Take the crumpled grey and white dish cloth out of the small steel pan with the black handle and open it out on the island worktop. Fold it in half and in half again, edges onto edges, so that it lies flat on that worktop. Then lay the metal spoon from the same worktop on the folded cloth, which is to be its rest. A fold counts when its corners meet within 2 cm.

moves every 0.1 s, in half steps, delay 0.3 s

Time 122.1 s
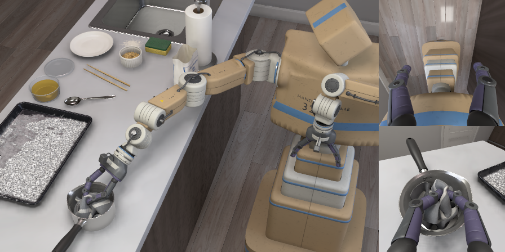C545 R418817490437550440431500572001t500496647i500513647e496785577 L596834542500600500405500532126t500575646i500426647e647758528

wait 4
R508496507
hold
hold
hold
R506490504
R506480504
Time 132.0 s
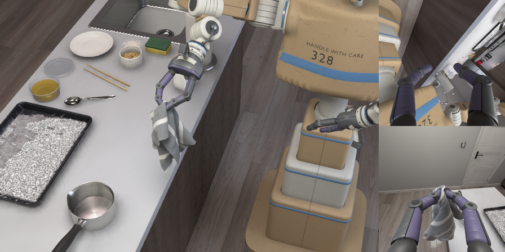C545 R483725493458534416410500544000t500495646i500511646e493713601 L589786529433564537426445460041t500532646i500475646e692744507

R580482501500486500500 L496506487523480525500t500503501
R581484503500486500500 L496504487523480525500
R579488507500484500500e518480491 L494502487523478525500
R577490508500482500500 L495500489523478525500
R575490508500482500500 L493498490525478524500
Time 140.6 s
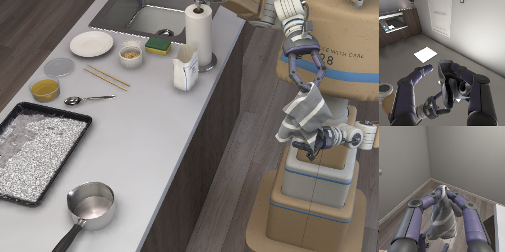C545 R570715497516535407401500483000t500495646i500511646e513696587 L564771506418460460543500410036t500527646i500474646e677806543

Lt500495500i500504500
Lt500495500i500504500
Lt500495500i500504500
Lt500495500i500504500
Lt500495500i500504500
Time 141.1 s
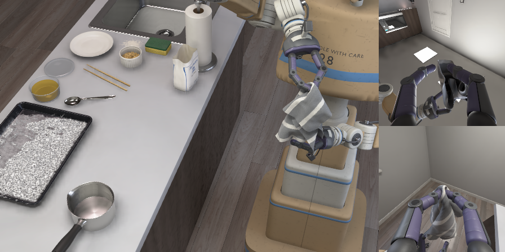C545 R570715497516535407401500483000t500495646i500511646e513696587 L564771506418460460543500410020t500517646i500481646e677806543

Lt500495500i500504500
Lt500495500i500504500
Lt500495500i500504500
Lt500496500i500504500
Lt500496500i500504500
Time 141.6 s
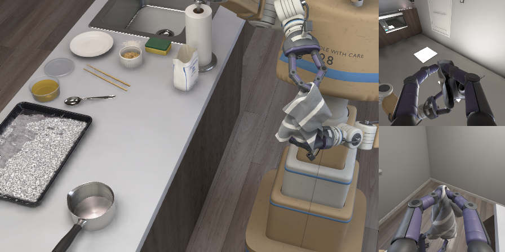C545 R570715497516535407401500483000t500495646i500511646e513696587 L564771506418460460543500410007t500509646i500486646e677806543

Lt500495500i500505500
Li500506500
Li500507499
Lt500491496i500512495
Lt500478488i500529483
Lt500468478i500543469
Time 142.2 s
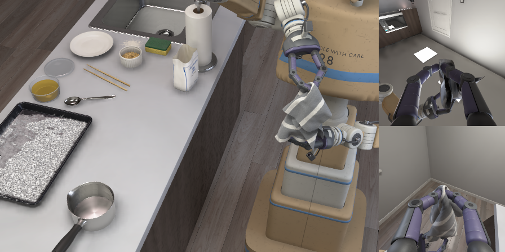C545 R570715497516535407401500483000t500495646i500511646e513696587 L564771506418460460543500410000t500504647i500489648e677806543

Lt500465475i500547464
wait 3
R495500503 L504494503504502500500
R483504502 L506488504512506501500
R466508503503502501500 L507482505519512502500
R454512502503504501500 L507476505526516503500
R445514502503504501500 L508472507530520503500
R441516502504504500500 L508470507532520502500
R442516504504504500500 L510470506534520501500
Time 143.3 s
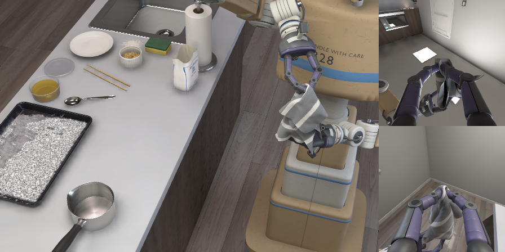C545 R565716497515535408401500484000t500495646i500511646e509699589 L565769507416463461538509408000t500504647i500489648e679806542

R442518504504504500500 L508468507535522503500
R444518503505504502500 L508470507533522504500
R443516501 L510470506532520502500
R448516503503504501500 L510468506534520501500
R455520504503504501500 L508466507536518501500
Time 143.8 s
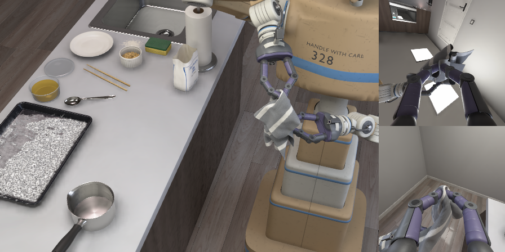C545 R549722497512539408401500488000t500495646i500511646e500705594 L566762508410471468521538410000t500504647i500489648e682803537

R467522505504502500500 L506462508536516501500
R478524504504500500500 L503460510538516500500
R482524504504500500500 L503456510539514497500
R482524504 L503456510539514497500
R485524505503500501500 L504456509537514498500
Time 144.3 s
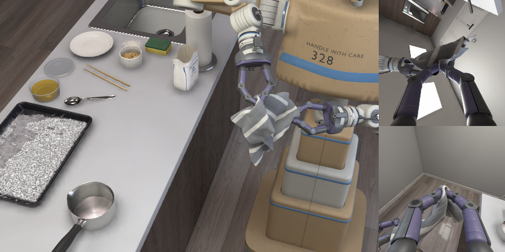C545 R537727497509542410401500490000t500495646i500511646e494711598 L567754510406480474507564423000t500504647i500489648e682797530

R485526505505500502500 L503458510537514498500t500467476
R485526505 L503458510539514497500i500544466
R485526505504500500500e493510508 L503458510539512497500
R485526505504500500500 L503456510539512497500
R485524505 L503456510539514497500
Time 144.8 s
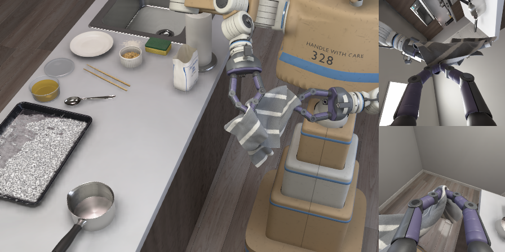C545 R532735498509545411401500490000t500495646i500511646e492715600 L567744512402489481501585448000t500504647i500491647e679786521

R485526505503500501500 L503458510539514497500
R483524506504500500500 L504458509539514497500
R485524505504500500500 L504460509537512498500
R487522504503500501500 L504462509534512497500
R491516504503500501500 L503470507528510498500
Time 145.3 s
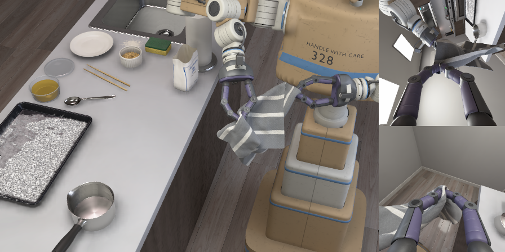C545 R527742498509547412401500490000t500495646i500511646e490718603 L567735514401497489499597476000t500504647i500491646e677776515

R495510503 L503478505519506498500
hold
L504494503503500501500
R504496503
L504496500
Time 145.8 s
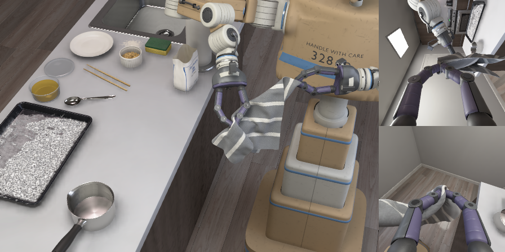C545 R523747499509550414401500490000t500495646i500511646e488721604 L567727516400501498501600503000t500504647i500491647e674766512

hold
hold
hold
R505496502
hold
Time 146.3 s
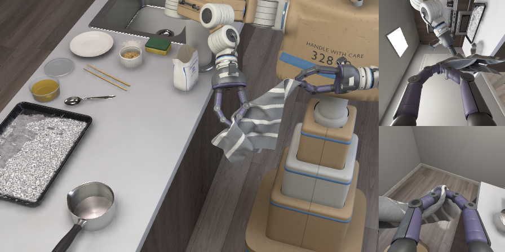C545 R523747499509550414400500490000t500495646i500511646e488721604 L567727516400501497501600504000t500504647i500491647e674766512

hold
hold
hold
hold
hold
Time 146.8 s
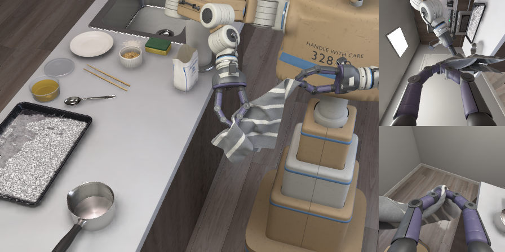C545 R523747499509550414400500490000t500495646i500511646e488721604 L567727516400501497500600504000t500504647i500491647e674766512

hold
hold
hold
R502494504t500527481i500460472 L505496502504500500500
R499492507t500508492i500480488 L505494502512500501500
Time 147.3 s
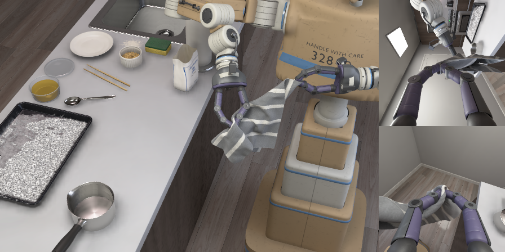C545 R523747499509550414400500490000t500495646i500511646e488721604 L567727516400501497500600504000t500504647i500491647e674766512

R495488513503500501500t500484499i500508499 L505494502522502500500
R493486517t500477500i500519501 L504494500532502498500
R489484519503500501500t500475501i500524502 L507494501537502498500
R490484520t500487501i500516502 L507492501539502497500
R488484521503500501500t500497500i500506500 L507494501539502497500
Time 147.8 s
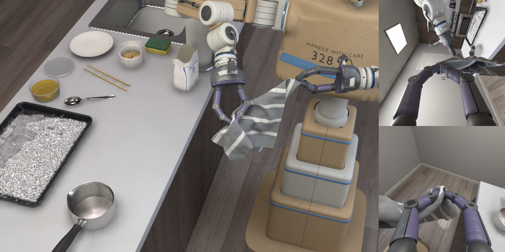C545 R522746500509551414401500490007t500487645i500510644e488721605 L567727516400501498501599515000t500504647i500491647e674766512

R488484521 L507492501539502499500
R485486520504500500500i500499500 L507492501539502499500
R483488524504500500500 L507492501541502498500
R477492526504500500500 L509492500540500496500
R474496530505500502500 L509492500539500497500
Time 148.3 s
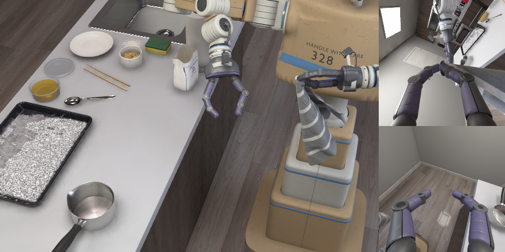C545 R518743506509553416401500490043t500470646i500530646e487720610 L568726515400503501503586551000t500504647i500491646e672765512

R473496531505500502500 L509490500539500497500
R474496528505500502500 L509490500541500498500
R474496528504500500500 L511490499541500498500
R474496528504500500500 L511492499539500497500
R474496528504500500500 L511492499539500497500
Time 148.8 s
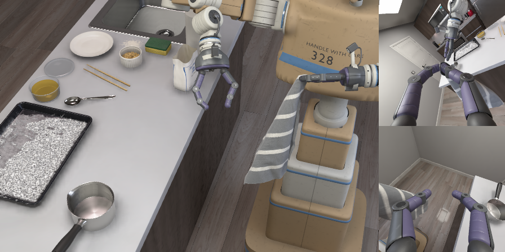C545 R510742513508556418401500490043t500470646i500529647e485722616 L569724515400505503506563578000t500504647i500491646e671763512

R474496528507502501500 L509492500539500497500
R475496527 L508492498539500497500
R476496525504500500500 L509492500537500498500
R484498521 L507492501528500498500
R489496514503500501500 L505494502517500498500
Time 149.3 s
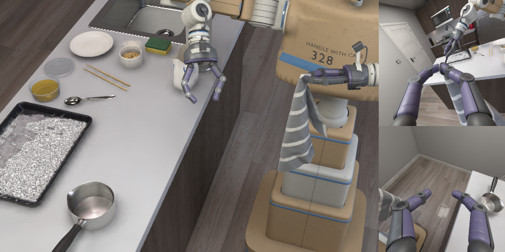C545 R503742520508560420400500490043t500470646i500529647e484723621 L571723514400507505507532595000t500504647i500492646e670762511

L505496502509500500500
hold
hold
R504498503
hold
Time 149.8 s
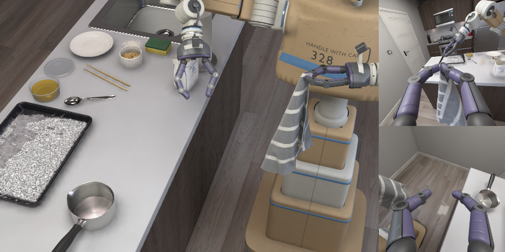C545 R500742522508561422400500490043t500470646i500529647e484724623 L572722514400507506507517598000t500504647i500492646e670762511

hold
hold
L504498503
hold
hold
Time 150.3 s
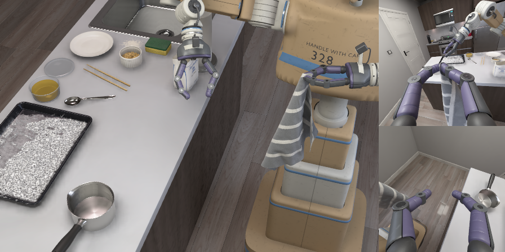C545 R500742523508561422400500490043t500470646i500529647e484724623 L572722514400507506507517598000t500504647i500492646e669762512

hold
hold
L504496503
hold
hold
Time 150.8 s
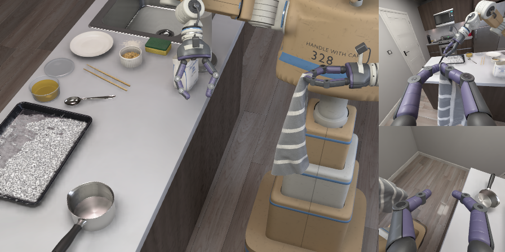C545 R500742522508561422400500490043t500470646i500529647e484724623 L571722514400507506507517598000t500504647i500492646e669762512

hold
hold
hold
hold
hold
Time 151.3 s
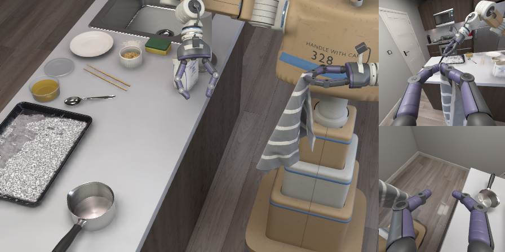C545 R500742522508561422400500490043t500470646i500529647e484724623 L571722514400507506507517598000t500504647i500492646e669762512

hold
hold
hold
hold
hold
